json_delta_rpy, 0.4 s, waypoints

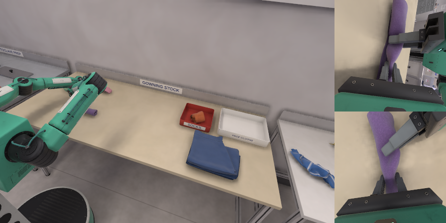R 626 18 22, 19 11 -98, 98 -10 18, 30. L 645 91 28, -76 -33 -57, -61 3 79, 10. Base. Camera -236 -860 901, 76 18 -62, 29 -96 7

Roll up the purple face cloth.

{"right": {"position": {"x": 0.1, "y": -0.1, "z": 2.1}, "grip": 0.20}, "left": {"position": {"x": -0.1, "y": 0.0, "z": 0.0}, "rotation": {"roll": 0.0, "pitch": 0.2, "yaw": 0.0}, "grip": 0.06}, "base": {"forward": 0.0, "left": 0.1, "turn_left": 0.0}}
